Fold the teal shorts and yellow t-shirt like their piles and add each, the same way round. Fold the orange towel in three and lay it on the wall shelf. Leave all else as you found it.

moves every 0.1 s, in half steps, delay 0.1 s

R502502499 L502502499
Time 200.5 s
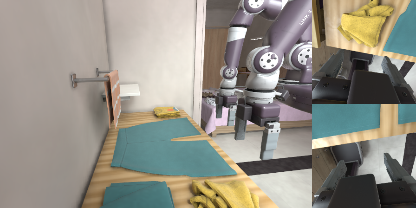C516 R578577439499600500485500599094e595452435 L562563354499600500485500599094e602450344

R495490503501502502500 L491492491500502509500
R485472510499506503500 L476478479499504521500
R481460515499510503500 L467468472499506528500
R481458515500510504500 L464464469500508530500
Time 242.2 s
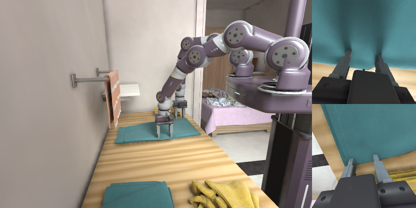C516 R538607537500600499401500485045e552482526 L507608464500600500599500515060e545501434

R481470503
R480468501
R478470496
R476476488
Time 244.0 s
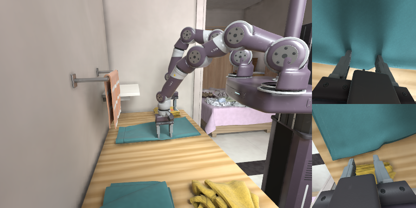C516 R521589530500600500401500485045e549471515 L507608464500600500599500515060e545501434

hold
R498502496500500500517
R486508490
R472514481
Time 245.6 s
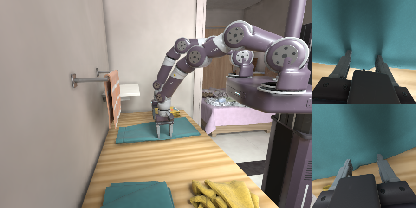C516 R501602516500600500401500485062e537489504 L507608464500600500599500515060e545501434

R495526494
hold
hold
hold
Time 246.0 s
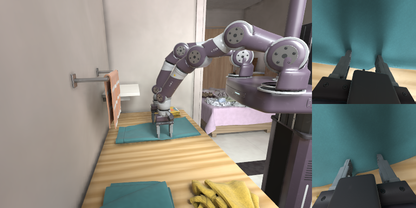C516 R500607515500600500401500485062e537492504 L507608464500600500599500515060e545501434

hold
hold
R502504499
R502506499
R502508499
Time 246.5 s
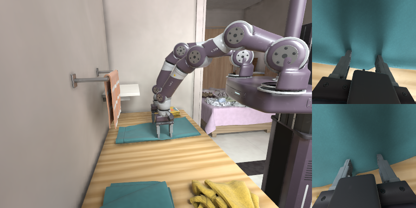C516 R500607515500600500401500485062e537493504 L507608464500600500599500515060e545501434

R502508499
R502506499
R502506499
hold
R502506499
R502508499
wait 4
R502508499500500500492 L502506499500500500492
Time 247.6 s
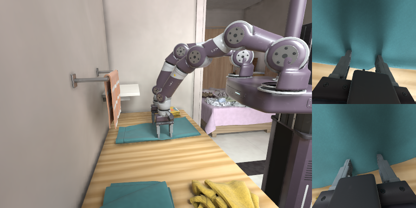C516 R500608515500600500401500485062e536493504 L507608464500600500599500515060e545501434

L502508499
R502506499500500500492 L502508499500500500492
R502508499
R502508499500500500492 L502508499500500500492
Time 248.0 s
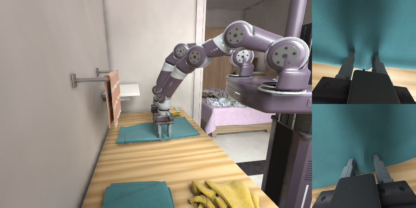C516 R499608515500600500401500485046e536493504 L507608464499600500599501515044e545501434

hold
R502508499500502500492 L502510499501500497492
hold
R502508499500500500492 L503508496500500500492
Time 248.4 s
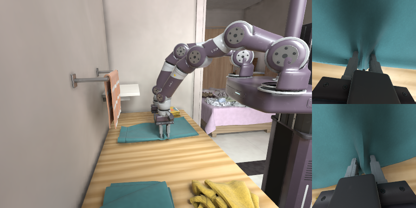C516 R499608515499600500401499486031e536493504 L507608464500600501599500515029e544502433

hold
R502508499500500500492 L504510498500500500492
hold
R504508498500500500492 L501508497500500500494
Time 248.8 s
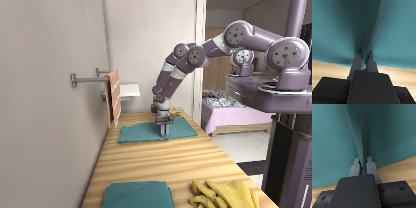C516 R499608515499600500401499485017e536493504 L507608464500600501599500515015e545501433

hold
R504508498499500498495 L501510497500500500495
hold
L502508499
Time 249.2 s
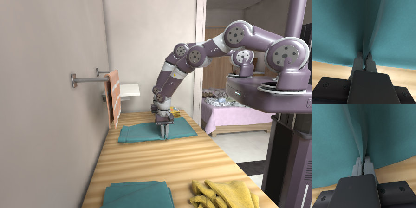C516 R499608515499600500401499485009e536493504 L507608464500600501599500515011e545501433

hold
R503510501500500500497
R503508501500500500497
R504508498500500500497 L501510497500500500496
R504508498499500498497
R502508499499500498497
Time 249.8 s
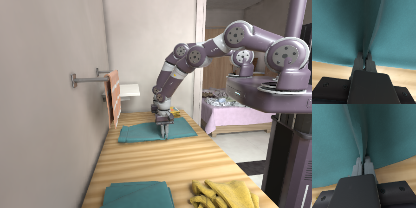C516 R499608515499600500401499485008e536493504 L507608464500600501599500515009e545501433

R502510499500500500497 L503508496
R504508498500500500497
hold
R503508501500500500497
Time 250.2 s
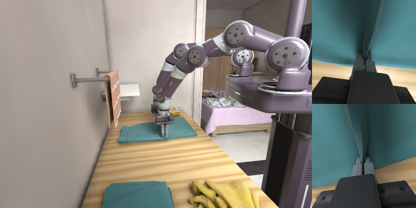C516 R499608515499600500401499485008e537493504 L507608464500600501599500515009e545501433

hold
R504508498499502498497 L501510497
R502508499499502498497
R502508499502500499497
hold
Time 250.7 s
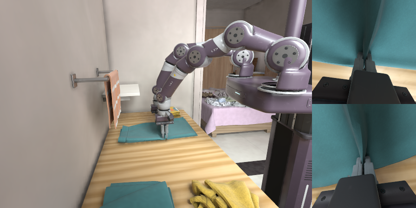C516 R499608515499600500401499485008e536493504 L507608464500600501599500515009e544501433

R504508498500500500497
R503508501499500498497
R503508501499500498497
hold
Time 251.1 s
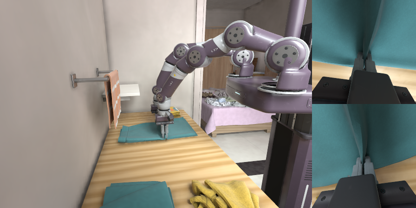C516 R499608515500600500401500485008e536493504 L507608464500600501599500515009e544501433

R502508499500500500497
R502496499501500502500 L503496496
R504472498502500504500 L501474497501500502500
R502452499500502504500 L502452499502500504500
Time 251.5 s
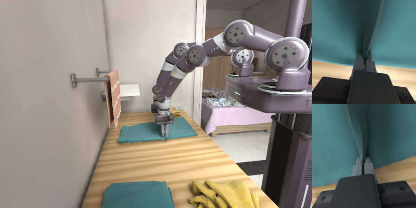C516 R500605515498600501401498485008e537490503 L507605464499600501599501515009e545498433

R502444499500502504500 L504444498503500505500
R503444501503500505500 L502444499503500505500
R500444500503500505500 L500444500502500504500
R500444500502500504500 L501444497502502504500
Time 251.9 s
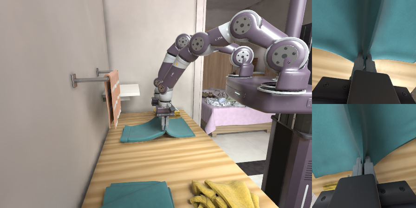C516 R500592515494600502401494485008e540478503 L507593464495600504599504515009e547486431

R502444499502500504500 L502444499504502503500
R500444496501500506500 L502446495505500504500
R500446491501500511500 L501448488504500507500
R500446487502500512500 L499448485505500509500
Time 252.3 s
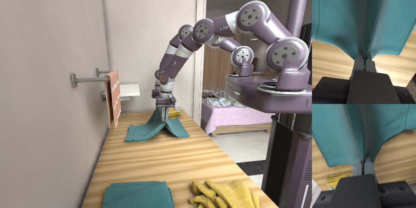C516 R500580514489599503402489485008e545467501 L507580463491599507599508514009e551475428

R499446485504502512500 L499448485505500509500
R497446486503502510500 L499446485507502510500
R497446486501500511500 L499446485507502510500
R497446486502500512500 L499448485505500509500
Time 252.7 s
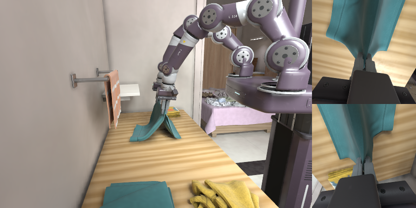C516 R499568511480598504403481486008e550457497 L506568460483598513598515514009e555464422

R499448485504500512500 L499448485505500509500
R497446486504500512500 L499446485506502511500
R497446486502502512500 L498446483506502511500
R496454475499502512500 L495456473503502510500
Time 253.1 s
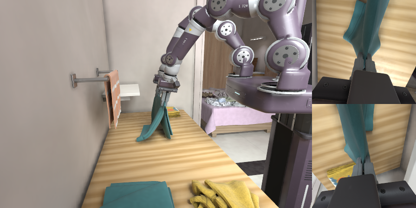C516 R498555507470595506405471486008e557448494 L505555456475595517596523514008e561455417

R494470458496502509500 L489472458497502508500
R493482447494502505500 L483484446495502507500
R491486444492502506500 L481486442493504508500
R492484441492502506500 L481484442493504508500
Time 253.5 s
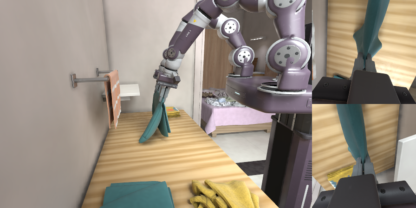C516 R497551497466594503406467489008e560444489 L502551446471594515595528511008e563451411

R492484441492502506500 L482484444494502510500
R490484442492502506500 L481484442494502510500
R493484443490502507500 L481486442491504509500
R493484443490502507500 L482486444491504509500
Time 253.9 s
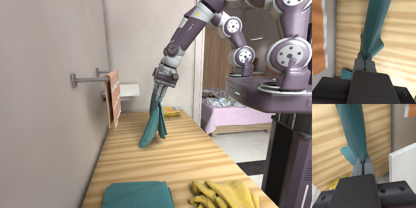C516 R495547485462593498408462493008e562442484 L498547434465593512594535507008e565448405

R492484441492502506500 L482484444494502510500
R492484441492504506500 L483484441494502510500
R492484441490504507500 L481484442494502510500
R492484441490502507500 L481484442491504509500
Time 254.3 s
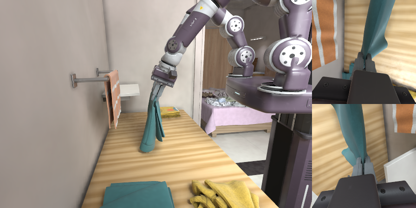C516 R494543473458590493409458498008e564440479 L494543422458591509591541504008e567446399

R492482441493502508500 L482484444491504509500
R492482441493502508500 L482484444494502510500
R492482441490502507500 L481484442494502510500
R492482441490502507500 L481484442491502509500e508498480
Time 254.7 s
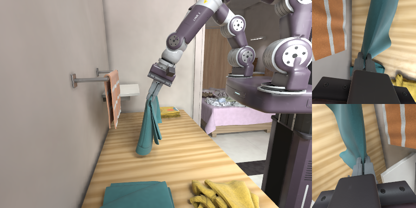C516 R492539459453587488412453502008e566439474 L489539408452588505588548498008e568444395

R492484441490502507500 L482484444491504509500e510500479
R492484441490502507500 L481482442492504511500
R492482441492502506500 L481484442494502510500
R492482441492502506500 L481484442493502508500
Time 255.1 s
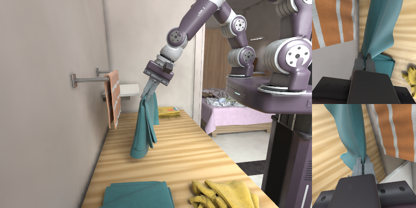C516 R490535447448584484414449506008e567439469 L485535396446584502584554494008e569443390

R492482441490504507500 L481482442492502511500
R496486453492502506500 L488488455493502508500
L494494476
R501498493
